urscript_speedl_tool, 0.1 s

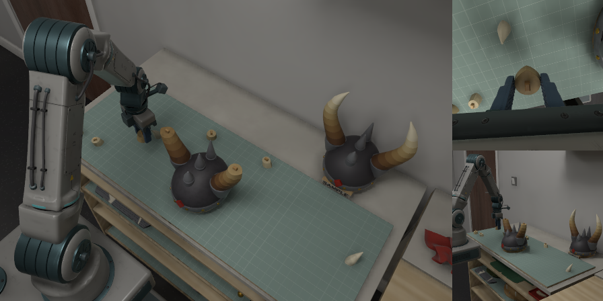R -236 922 749, 0 100 0, 67 0 -74, 38. Base. Camera 1042, 1 80 60, 100 -2 0

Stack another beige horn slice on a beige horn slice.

speedl(in_tool([0.001, 0.005, -0.106, 0.01, 0.01, -0.77]), a=5)
rq_move(192)
set_base([0.000, 0.000, 0.00])
